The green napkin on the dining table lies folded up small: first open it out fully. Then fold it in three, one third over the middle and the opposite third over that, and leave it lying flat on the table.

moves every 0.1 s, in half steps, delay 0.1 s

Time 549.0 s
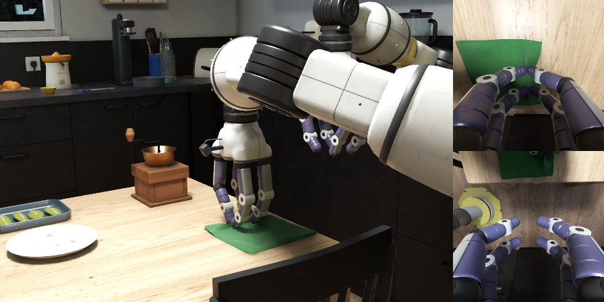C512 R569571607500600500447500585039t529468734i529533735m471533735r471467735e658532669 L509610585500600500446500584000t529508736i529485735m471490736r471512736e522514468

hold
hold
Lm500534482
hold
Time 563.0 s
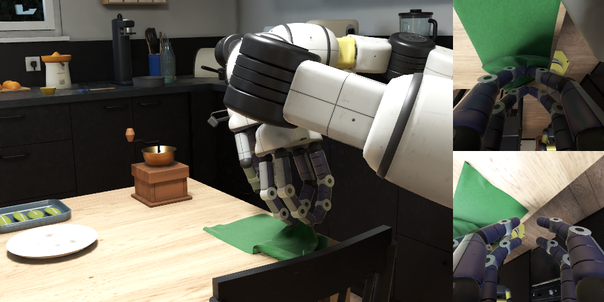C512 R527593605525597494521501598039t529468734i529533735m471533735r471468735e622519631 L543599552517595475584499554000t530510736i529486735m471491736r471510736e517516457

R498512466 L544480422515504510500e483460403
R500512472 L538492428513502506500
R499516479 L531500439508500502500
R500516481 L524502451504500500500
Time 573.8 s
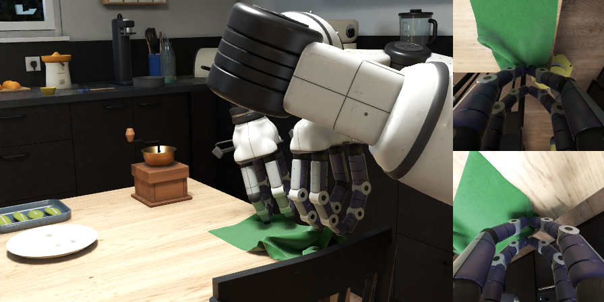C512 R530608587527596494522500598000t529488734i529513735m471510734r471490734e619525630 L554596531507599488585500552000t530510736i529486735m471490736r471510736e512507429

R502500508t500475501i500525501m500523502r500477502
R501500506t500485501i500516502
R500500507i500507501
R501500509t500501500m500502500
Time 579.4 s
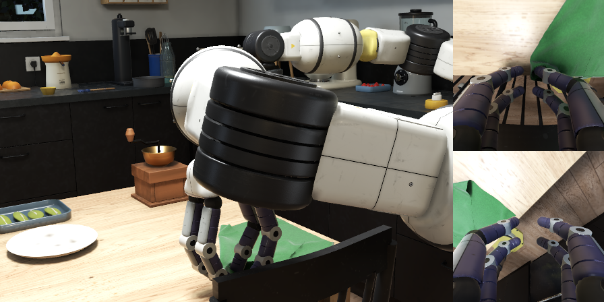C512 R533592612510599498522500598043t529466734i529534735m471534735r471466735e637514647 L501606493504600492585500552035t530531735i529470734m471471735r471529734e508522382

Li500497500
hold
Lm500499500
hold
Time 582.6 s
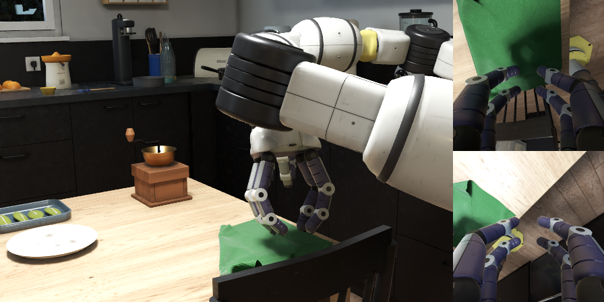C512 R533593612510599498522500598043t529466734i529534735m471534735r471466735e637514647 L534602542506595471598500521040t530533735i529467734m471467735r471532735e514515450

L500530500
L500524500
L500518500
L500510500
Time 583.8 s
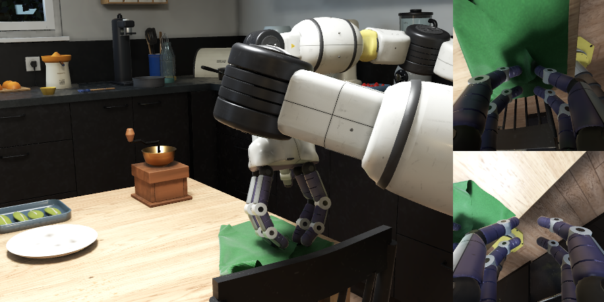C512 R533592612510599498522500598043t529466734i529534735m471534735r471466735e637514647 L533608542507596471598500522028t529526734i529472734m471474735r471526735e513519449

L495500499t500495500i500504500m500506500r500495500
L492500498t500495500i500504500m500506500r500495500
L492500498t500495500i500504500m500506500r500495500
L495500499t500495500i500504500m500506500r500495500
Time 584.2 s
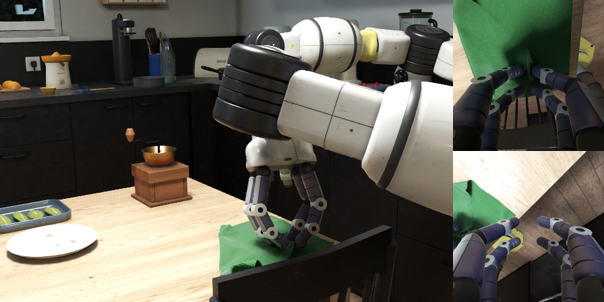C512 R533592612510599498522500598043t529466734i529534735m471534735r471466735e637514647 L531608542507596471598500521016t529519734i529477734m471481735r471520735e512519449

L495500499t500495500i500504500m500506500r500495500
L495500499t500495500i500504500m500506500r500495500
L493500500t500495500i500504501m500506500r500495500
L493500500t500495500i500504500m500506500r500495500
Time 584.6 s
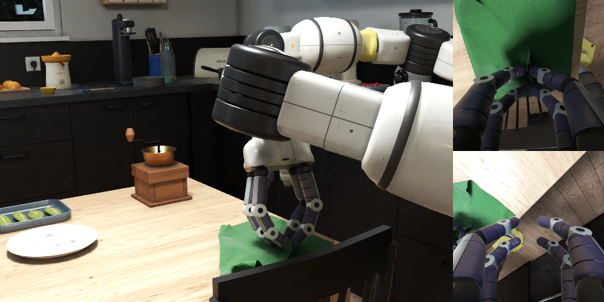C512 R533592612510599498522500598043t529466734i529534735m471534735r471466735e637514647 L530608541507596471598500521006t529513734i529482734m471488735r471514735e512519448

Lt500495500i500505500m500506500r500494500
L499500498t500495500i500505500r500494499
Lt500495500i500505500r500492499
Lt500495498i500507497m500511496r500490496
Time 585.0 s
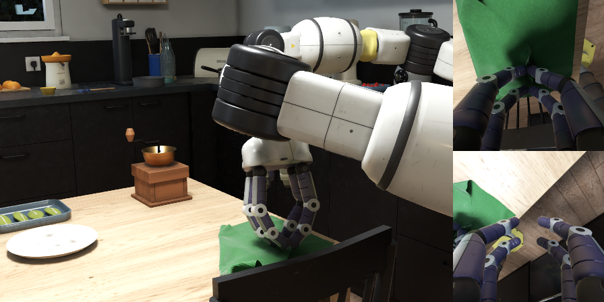C512 R533592612510599498522500598043t529466734i529534735m471534735r471466735e637514647 L529608541506596471598500521000t529509736i529484736m471490737r471512736e512519448

Ri500498500m500499500r500501500 Lt500486493i500520491m500522489r500479490
R498500497t500502500i500496499m500497499r500504499 L496492500t500478488i500531484m500533482r500467483
R498500489t500505499i500492498m500492498r500509498 L490474499500502500500t500475487i500535482m500537479r500464480
R498500485t500502500i500497499m500497499r500504499 L483456499500504500500t500478489i500531485m500532483r500468483
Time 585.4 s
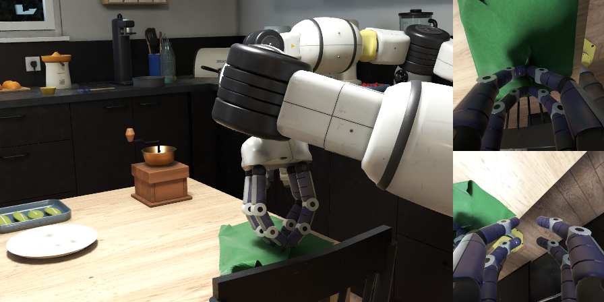C512 R533592611510599498522500598039t529467734i529532734m471533734r471468735e637515647 L529607541506596471598500521000t529508735i529485735m471491736r471510736e512519448

R500500484t500499501i500502501m500501501r500497501 L475444497500508500500t500484492i500524490m500525488r500476488
R499502482t500498501i500504501r500495501 L460438499500510500500t500483492r500475488e517448497
R499502479m500503501 L442432497498512501500t500481491i500528488m500529486r500472487e524434502
R498500478 L428432497498514501500t500479490i500531486m500532484r500469485e528432504
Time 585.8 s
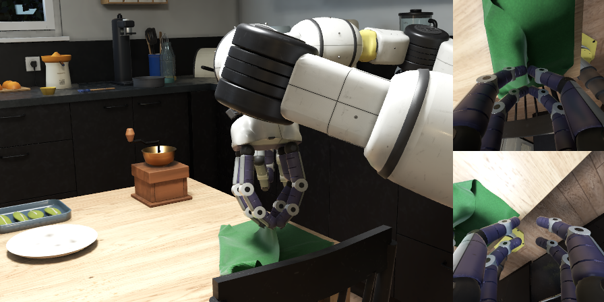C512 R533593607510599498522500598039t529467735i529532735m471532735r471468735e636514646 L521594541505596471599499515000t529508735i529485735m471491736r471510736e514512447

R498502478 L418446496498514501500t500476488i500534483m500535481r500466482e524448502
R497506476 L405460497499514503500i500535483m500536481r500464481e513476506
R497504476 L400474497500516504500e506492506
R497504476 L398492494500516504500e512484512
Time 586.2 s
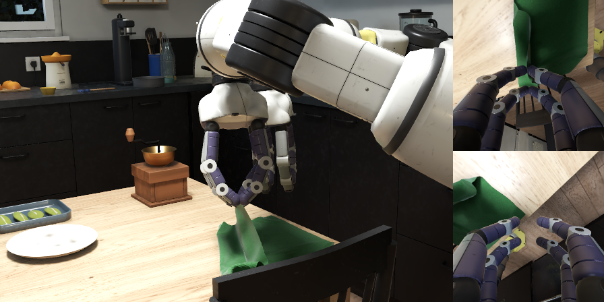C512 R532593602510599498522500598039t529467735i529532735m471533735r471467735e634514644 L502583540503596471600498504000t529508735i529485735m471491736r471510736e518502448

R499506475 L398506494500516504500e509492515
R500508477 L397522497500516504500e500514516
R498508478 L400538497500516507500
R499508479 L409554497500516507500
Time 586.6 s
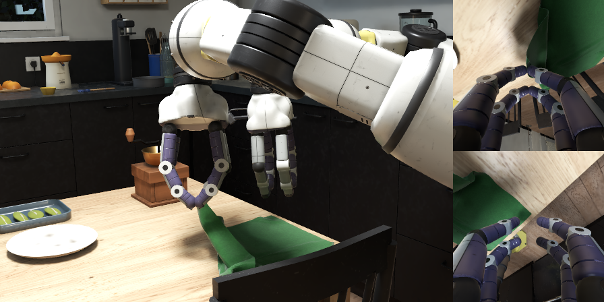C512 R532595597510599498522500598039t529467735i529532735m471533735r471467735e633514643 L480585539501596471600497493000t530508735i529485735m471491736r471510736e519503451

R498508480 L421564497501516506500
R497508483 L432572497501514506500
R500510484 L448572499500512507500
R500510488 L466564502500510507500
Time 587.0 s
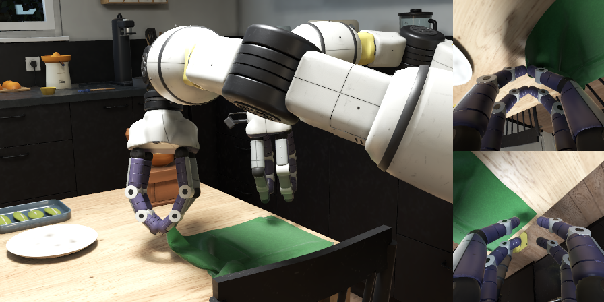C512 R531596593510599498522500598039t529467735i529532735m471533735r471467735e631515641 L463599538498596471598497483000t530508735i529485735m471491736r471510736e517513455

R500510488 L478554502501508506500
R499508491 L488536500
L496518500
hold
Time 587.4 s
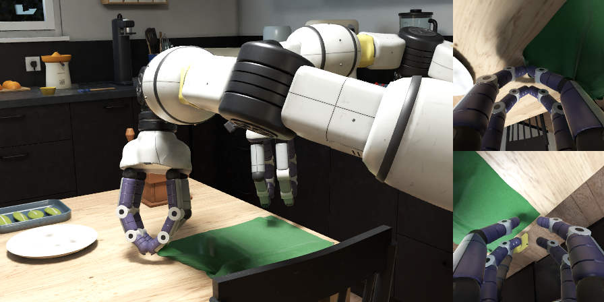C512 R531598591510599498522500598039t529467735i529532735m471533735r471467735e630516641 L459608538494596471598499479000t530508735i529485735m471491736r471510736e515519456

Lt500478489i500531485m500532483r500468484
L500502500t500484493i500524490m500524488r500476489
Lt500488495i500518493m500519492r500481492
Lt500487494i500519492m500520491r500481491
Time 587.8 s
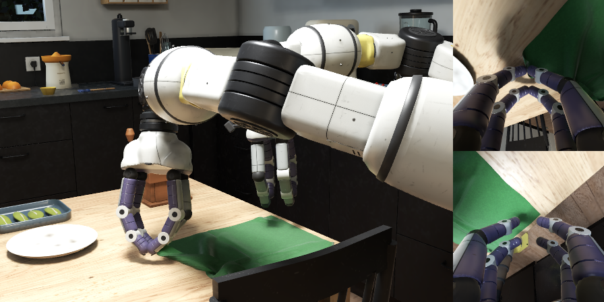C512 R531598591510599498522500598039t529467735i529532735m471533735r471467735e630516641 L459608538493596472598500478000t530508735i529485735m471491736r471510736e515519456

Lt500497496i500509495m500508494r500491494
Lt500512498i500493498m500489497r500510497
Lt500521499i500483499m500479498r500521499
Lt500524501i500480501m500478501r500521501
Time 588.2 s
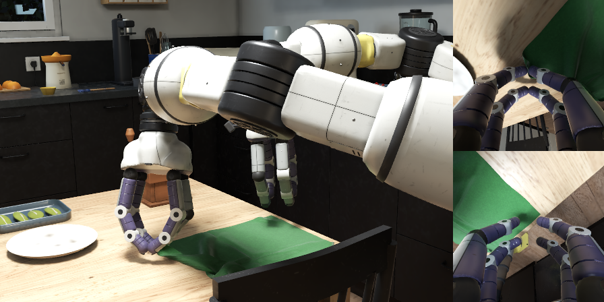C512 R531598591510599498522500598039t529467735i529532735m471533735r471467735e630516641 L459608538493596472598500478005t530515733i529484733m471487733r471514733e515519455

Lt500514501i500487501
Li500496501
Lm500498500
Lt500499500
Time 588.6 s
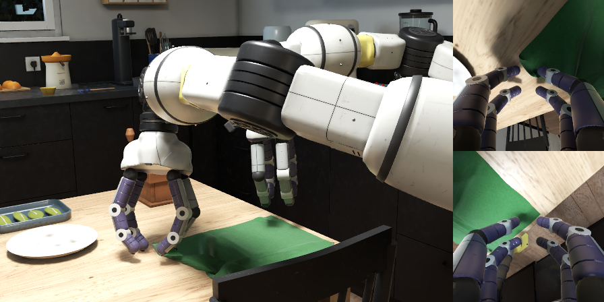C512 R531598591510599498522500598039t529467735i529532735m471533735r471467735e631516641 L459608538493596472598500478041t530534734i529467734m471468735r471532735e515519455

L497500499
L494500501
L489500502
L486500504
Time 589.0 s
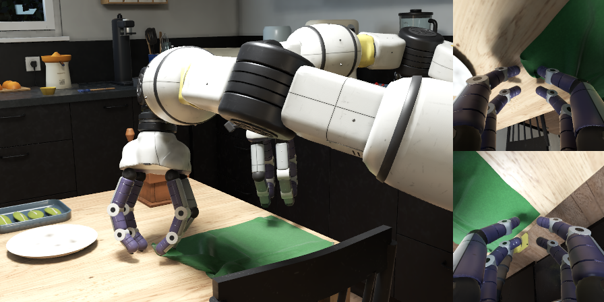C512 R531598591510599498522500598039t529467735i529532735m471533735r471467735e630516641 L458608538494596472598500478040t530533734i529467735m471468735r471533735e515520456

L483500506
L478500506
L471502506
L468502505
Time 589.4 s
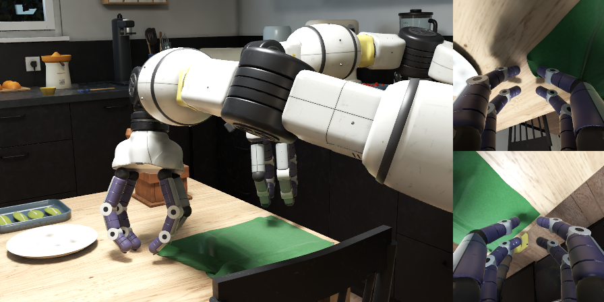C512 R531598591510599498522500598039t529467735i529532735m471533735r471467735e630516641 L454608539494596472598499478040t530533734i529467735m471468735r471533735e516522459

L465502507
L466500509i500499500
L469500507
L472502503
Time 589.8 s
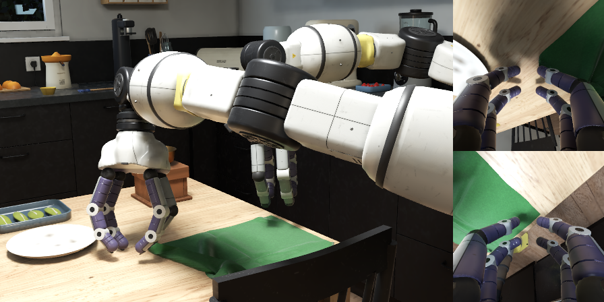C512 R531598591510599498522500598039t529467735i529532735m471533735r471467735e630516641 L446608541495596472598499479039t530533734i529468735m471468735r471533735e518526467

L478500499
L488498496
L492486495504502502500
L495472499507500500500
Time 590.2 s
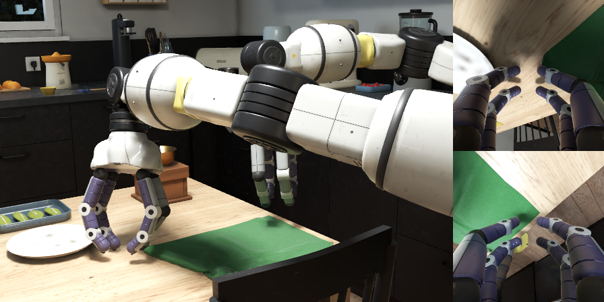C512 R531598591510599498522500598039t529467735i529532735m471533735r471467735e630516641 L442608540494596472598499478039t530533734i529468734m471468735r471533735e520528471

L503462501511500498500
L515464502514500496500e485460448
L531472493517500497500
L546480484517500497500
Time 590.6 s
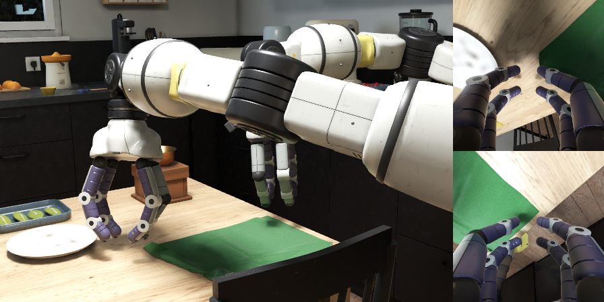C512 R531598591510599498522500598039t529467735i529532735m471533735r471467735e631516641 L444601541495598480598500478039t530533734i529467734m471468735r471533735e517523464

L548490483515500493500
L540494485512500493500
L521498492508500493500
L507498496
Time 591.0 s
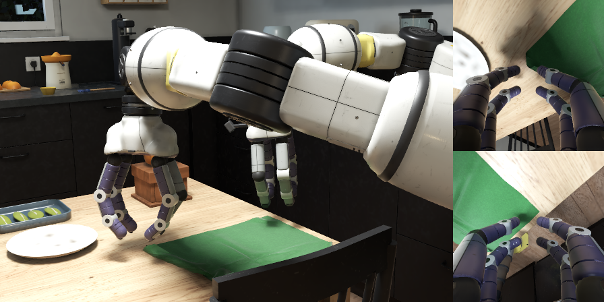C512 R531598591510599498522500598039t529467735i529532735m471533735r471467735e631516641 L453599538495599489597502478039t530533734i529468734m471468735r471533735e512515444

hold
hold
hold
R498502501 L500502500t500499500i500501500m500502500r500498500
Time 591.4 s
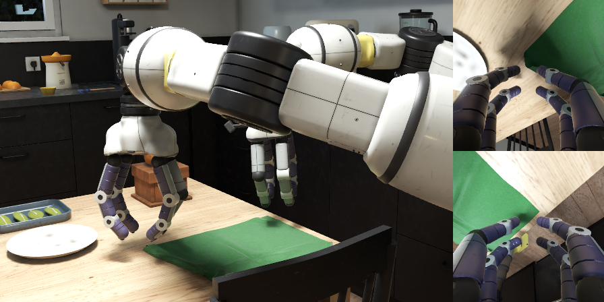C512 R531598591510599498522500598039t529467735i529532735m471533735r471467735e631516641 L454599538497599489598500478039t530533734i529467734m471468735r471533735e512515443

R491520501 L495520496t500488500i500512500m500512500r500487500
R486538499 L491538494m500512500
R487546498 L491546494t500498500i500501500m500502499r500498499
R495540499e495512499 L496540498t500495498i500509497m500510497r500490497
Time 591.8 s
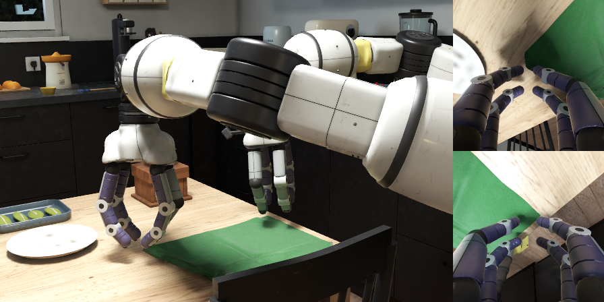C512 R529604591511599498522500598039t529467735i529532735m471533735r471467735e629518640 L452604537498599489598500478019t530522734i529477735m471478735r471522735e511517442

R499530498 L500528500t500497500i500503500m500503500r500498500
R498522501 L500520500t500492498i500511497m500511497r500489497
R500512500 L500512500t500487495i500519492m500518492r500481492
R500504500 Lt500502501i500498501m500498501r500501501
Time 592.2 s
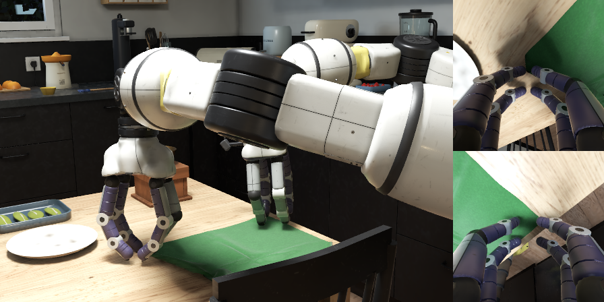C512 R529610591511599498522500598039t529467735i529532734m471533735r471467735e628521640 L452610537498599489598500478008t530517733i529484732m471485732r471515733e510521442

Lt500500501i500500501m500500501r500500501
Ri500501500
Lt500504502i500495502m500495502r500506502
R500504500 Lt500506502
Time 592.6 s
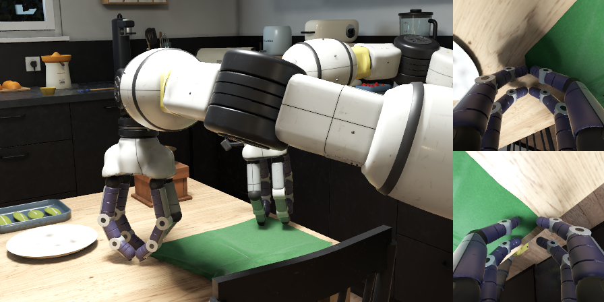C512 R529610591510599498522500598039t529467735i529532734m471533735r471467735e628521640 L452610537498599489598500478003t530515733i529486732m471487732r471513732e510521442

R500506500 L500504500t500506503
L500506500t500505502
Ri500501501 L500508500500500500500t500505502
Rt501499500
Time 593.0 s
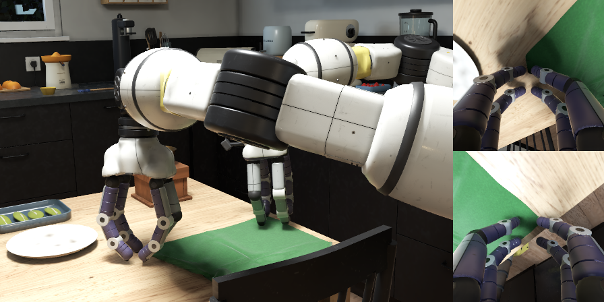C512 R529610591510599498522500598039t529468734i529533734m471533735r471467735e628521640 L452610537498599490598500478012t529518734i529481734m471481734r471519734e510521442

Lt500505502
Rt501501500i500500501m500499500r500502500 Lt500505502
R499506498t500504500i500496501m500495500r500505500 L502506499i500499501
R498504497i500496500 L502504499t500506502
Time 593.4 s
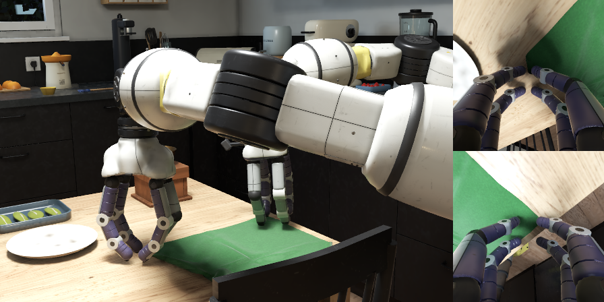C512 R529610591510600498522500598039t530468734i529532734m471532735r471468735e628521640 L452610537498600490598500478012t529519734i529481734m471481734r471519734e509521441

R499504494t499505500i500495500m500495500r500505500 L500502500
R498504492t499505500i500494500m500495500r500505500
R498504492t500504500m500495500r500505500 Lt500503502
R498504492t500504500i500495500m500495500r500505500
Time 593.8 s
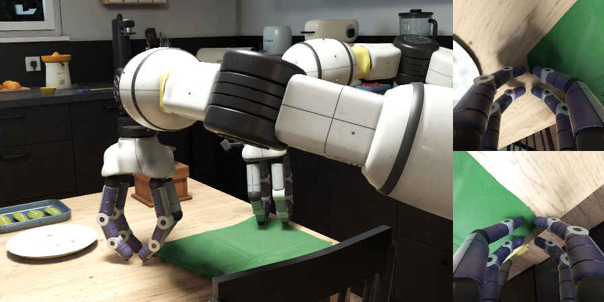C512 R528610590510599498522500597027t529474734i529527734m471526735r471475735e628521640 L452610537498599490598500478016t529522735i529480735m471481734r471519734e509521441

R500504493t500504500i500495500m500495500r500505500 Lt500502501
R500504493t500504500i500495500m500495500r500505500 Lt500501501
R498504492t500504500i500496500m500495500r500505500 L498506501
R498504492t500504500i500496500m500495500r500505500 L496506500
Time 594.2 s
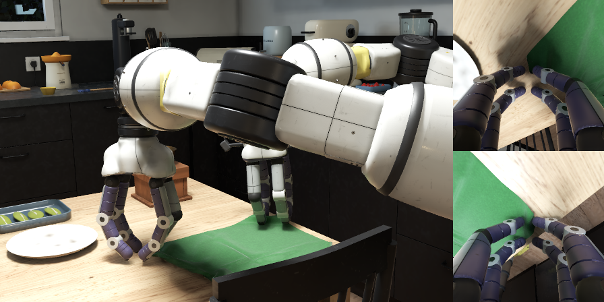C512 R528610588510599498522500597016t529480734i529522734m471520735r471480735e627521639 L452610537498599490598500478016t529522736i529480735m471481734r471519734e509521441

R498504492t500504501i500496501m500495500r500505500 L488506500t501500500
R498504492t500504501i500496501m500495500r500506500 L482506501
R498504492t500504500i500495500m500495500r500506500 L476506503t500499499
R499504494t500505500i500494500m500495500r500506500 L472506503t500499499
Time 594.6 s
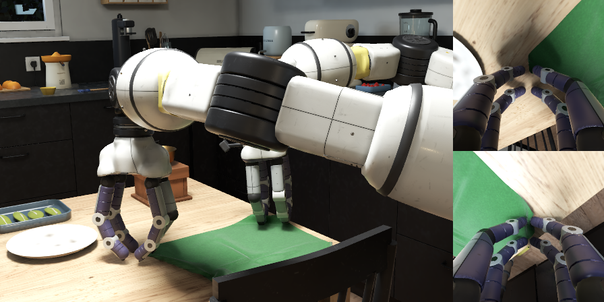C512 R528610587510599498522500597006t529485735i529517735m471514735r471487735e626521638 L450610537498599490598499478016t530522736i529480735m471481734r471519734e510522443

R499504494t500505500i500495500m500495500r500506500 L469506503
Rt500505500i500495500m500494499r500506499 L466504502t500498499
Rt500505500i500494500m500493499r500506499 L466504502
Rt500501500m500493499 L467504504
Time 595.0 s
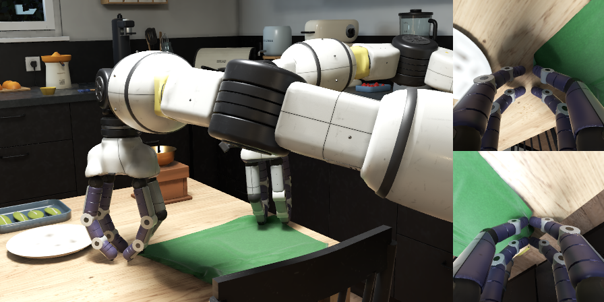C512 R528610586510599498522500597000t529489735i529514735m471512736r471490736e626521637 L443610538499600490598499478015t530521735i529481735m471481734r471519734e511525448

Rt500507497i500490496m500489495r500511495 L469504503i500499500
Rt500517492i500477489m500477488r500525488 L472504503t499498500
Rt500525488i500467483m500466482r500535481 L479504501
Rt500526487i500465482m500465481r500537480
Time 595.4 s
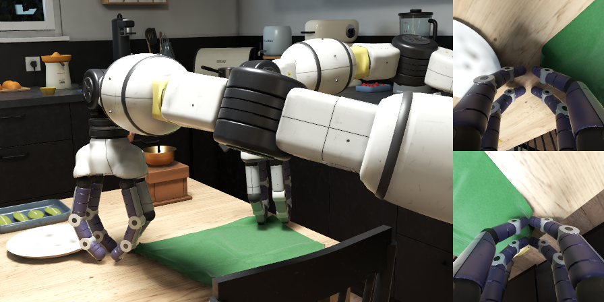C512 R528610586510600498522500597000t529489735i529513736m471510735r471491736e626521638 L437610538499600490598499478012t529519734i529482734m471481734r471519734e512528454

L498502501t500501500i500497501
Rr500536481
Lt501501500i500497501
L500500500t501506500i500492501m500494500r500505500
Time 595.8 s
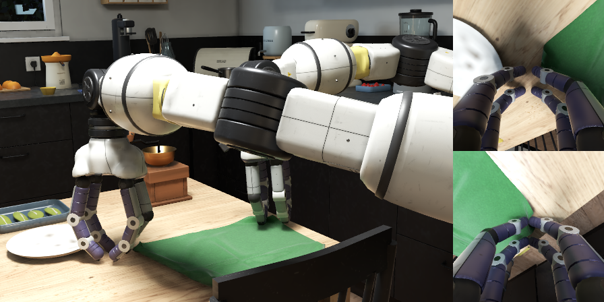C512 R527610586510600498522500598000t529489735i529513735m471510735r471491736e626521638 L437610538498599490598500478013t529519734i529481734m471481734r471519734e512528455

L500488500t501516500i500482501m500486500r500513500
L504474500t500518500i500480500
L520466498t500508500i500490500
L536466494t499500500i500500499
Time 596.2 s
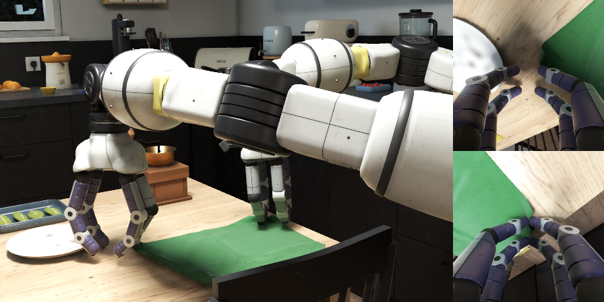C512 R528610586510600498522500598000t529489735i529513735m471510735r471491736e626521638 L437606538497599490598500478046t530536734i529464735m471469734r471531734e512526455

L550472491t500497500i500504500e494460452
L558478488t500498500e494462448
L555486490i500502500e496472458
L543492493i500501500e497486472
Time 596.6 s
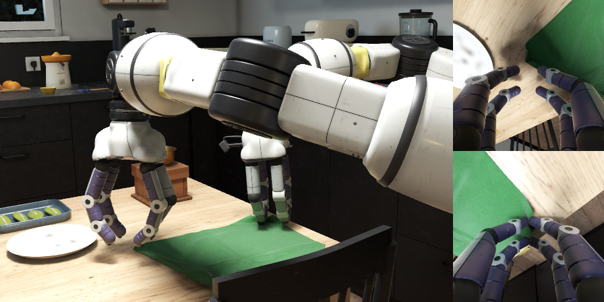C512 R528610586510600498522500598000t529489735i529513735m471510735r471491736e626521638 L449601536495599490597502478041t530533734i529466734m471467734r471532735e511518444

L525496494
hold
L500502500
hold
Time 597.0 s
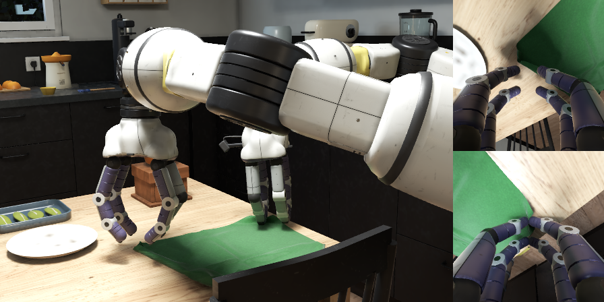C512 R528610586510600498522500598000t529489735i529513735m471510735r471491736e626521638 L453600536497599490598501478040t530533734i529467734m471467734r471532735e511515440

hold
L500500500
hold
hold
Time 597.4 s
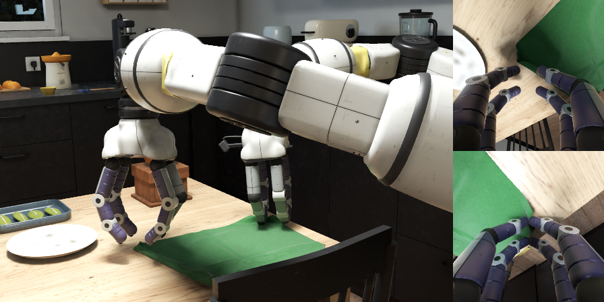C512 R528610586510600498522500598000t529489735i529513735m471510735r471491736e626521638 L453600535498599490598500478040t530533734i529467734m471467734r471532735e511516440

hold
hold
hold
hold
